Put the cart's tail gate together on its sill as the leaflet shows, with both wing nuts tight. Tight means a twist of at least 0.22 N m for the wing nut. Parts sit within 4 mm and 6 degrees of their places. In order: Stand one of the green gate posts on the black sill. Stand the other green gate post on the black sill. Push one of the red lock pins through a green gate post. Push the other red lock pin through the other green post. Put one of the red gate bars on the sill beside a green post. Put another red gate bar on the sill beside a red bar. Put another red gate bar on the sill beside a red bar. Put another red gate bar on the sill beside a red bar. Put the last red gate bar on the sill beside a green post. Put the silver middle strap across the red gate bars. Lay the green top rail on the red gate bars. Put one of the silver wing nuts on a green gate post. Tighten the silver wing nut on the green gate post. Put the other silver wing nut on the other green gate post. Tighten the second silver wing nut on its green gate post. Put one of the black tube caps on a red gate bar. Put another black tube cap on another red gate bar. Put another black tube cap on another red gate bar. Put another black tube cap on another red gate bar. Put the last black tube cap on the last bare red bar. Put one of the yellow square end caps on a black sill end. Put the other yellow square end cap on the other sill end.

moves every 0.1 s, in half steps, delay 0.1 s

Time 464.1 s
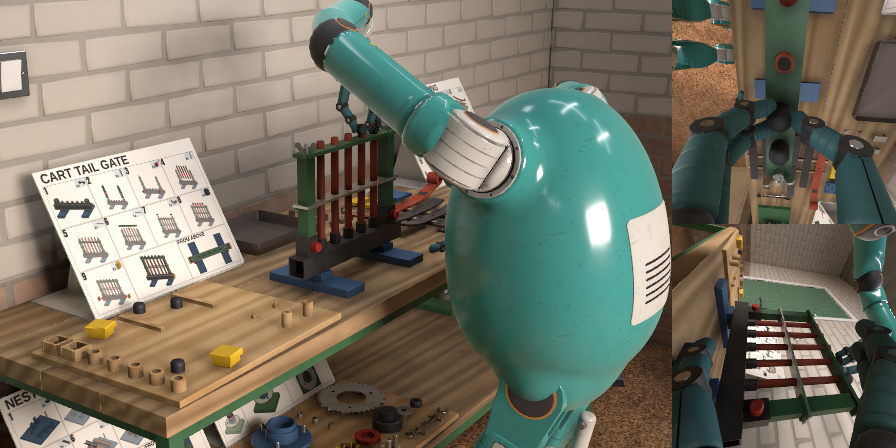C516 R558641749425479437528404498126t500425646i512574647m488574647e632587802 L512592752505600498418505557011t500513645i512485646m488484646e499544680

L500502500
L500504500
L500506500
hold
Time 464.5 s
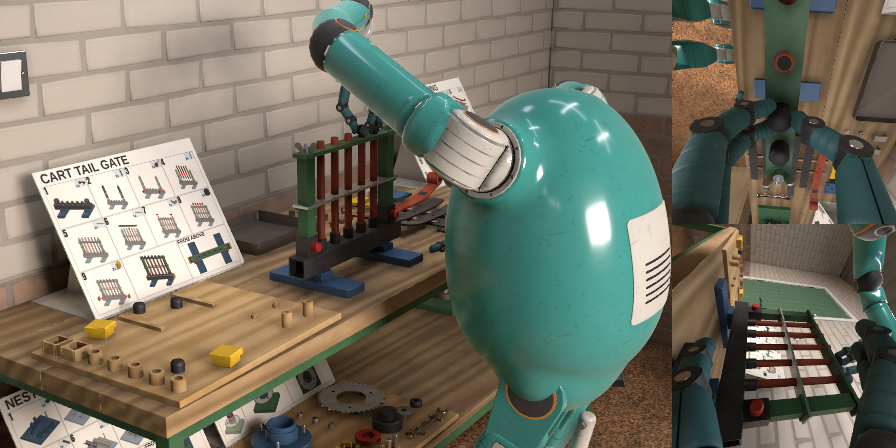C516 R558641749425479437528404498126t500425646i512574647m488574647e632587802 L512593752505600498418505557011t500513645i512485646m488484646e499544680

L498502499
L500504497e501494496
L501506498
L500506500
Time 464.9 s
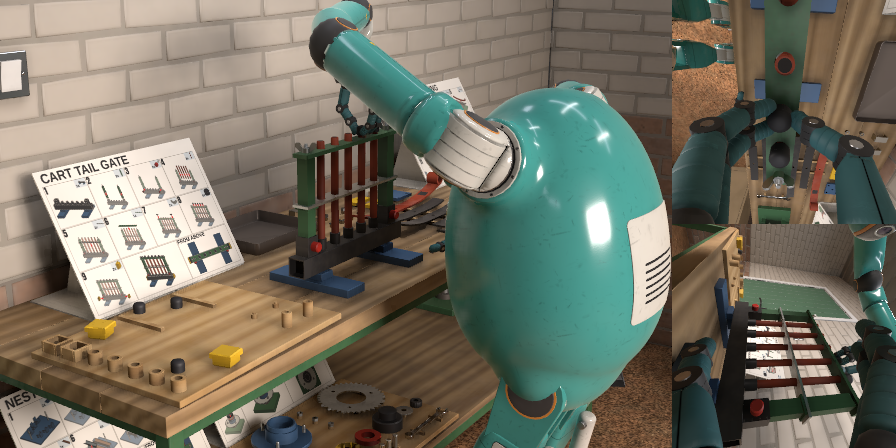C516 R558641749425479437528404498126t500425646i512574647m488574647e632587802 L512593752505600498418505557011t500513645i512485646m488484646e499543679

L499508502
hold
L500508500
L500510500
hold
L497510500
hold
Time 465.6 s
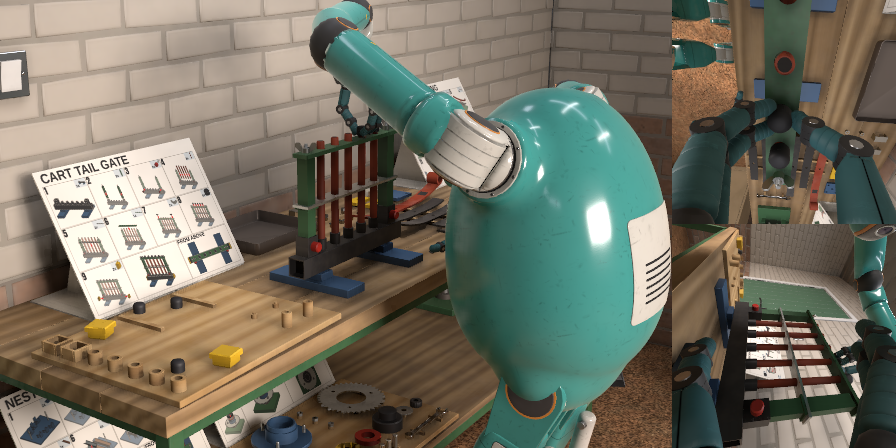C516 R558641749425479437528404498126t500425646i512574647m488574647e632587802 L512594752505600499418505557011t500513645i512485646m488485645e499543679

hold
L500510500
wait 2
L500504500
L500500500t500487494i500511496m500511496
L500500500t500496498i500504499m500504499
Lt500501500i500499500m500499500
Lt500502500i500498500m500498500
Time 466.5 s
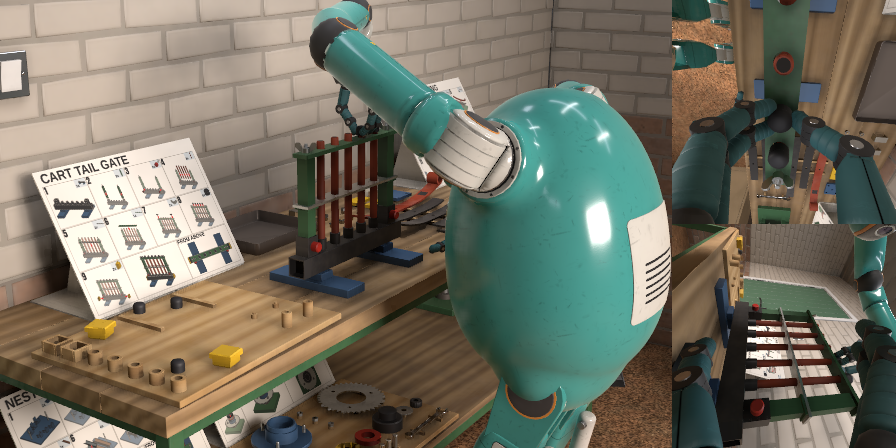C516 R558641749425479437528404498126t500425646i512574647m488574647e632587802 L512593752505600498418505557012t500514645i512485646m488485645e500543680

L500500500t500502500i500497500m500496500
Lt500504500i500496500m500496500
Lt500511500i500491500m500491501
Lt500509500i500493500m500493501
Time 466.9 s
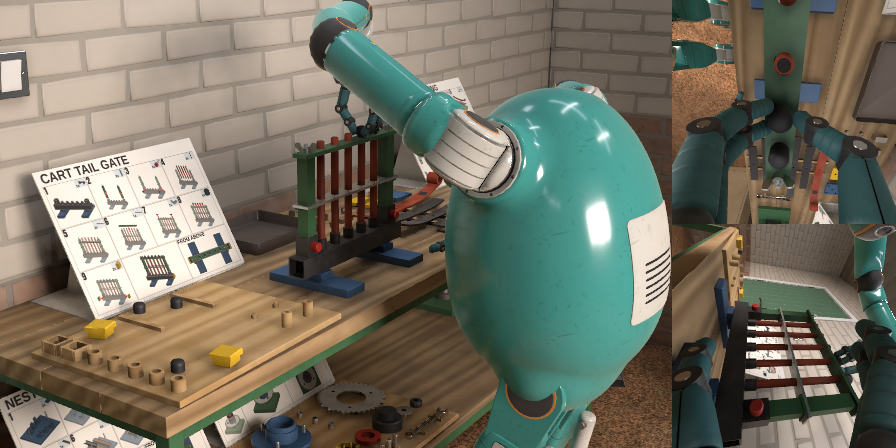C516 R558641749425479437528404498126t500425646i512574647m488574647e632587802 L512593752505600498418505557018t500517646i512482646m488481646e500543679

Lt500506500i500496501m500497501
Li500499500
L500500500t500504500i500496500m500497500
L500492500
